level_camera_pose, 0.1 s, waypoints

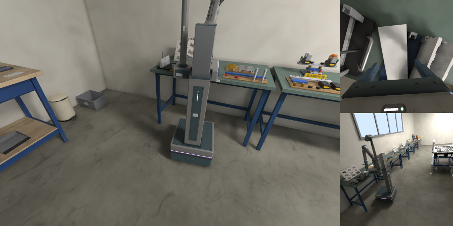R 377 476 1652, -1 99 16, 99 0 10, 102. Base. Camera 569, 0 57 82, 100 0 0
R594619663499599516599500510102 B500500500

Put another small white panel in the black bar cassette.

R593626664498599515599500511102
